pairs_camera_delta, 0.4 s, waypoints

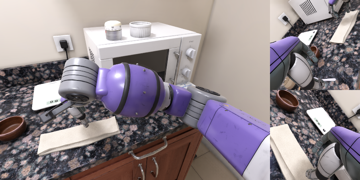R -175 93 452, 8 75 66, -71 -42 56, 42, tips 15 18 124, 21 75 126, 4 76 125, -12 76 121. L -451 152 266, 3 76 65, -31 63 -71, 44, tips 15 -17 124, 21 -77 125, 4 -76 126, -13 -77 122. Camera 412, 0 -83 -56

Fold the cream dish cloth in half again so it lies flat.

R: position x=-100 y=+27 z=-21 rotation rx=+11.6 ry=+23.9 rz=+3.1 grip=+1 thumb thumb_x=+0 thumb_y=-1 thumb_z=+0 index index_x=+0 index_y=-1 index_z=+0 middle middle_x=+0 middle_y=+0 middle_z=+0 ring ring_x=+0 ring_y=+0 ring_z=+0 | L: position x=-82 y=+8 z=-43 rotation rx=-2.5 ry=+17.1 rz=+13.1 grip=+1 thumb thumb_x=+0 thumb_y=+0 thumb_z=+0 index index_x=+0 index_y=+0 index_z=+0 middle middle_x=+0 middle_y=+0 middle_z=+0 ring ring_x=+0 ring_y=+0 ring_z=+0
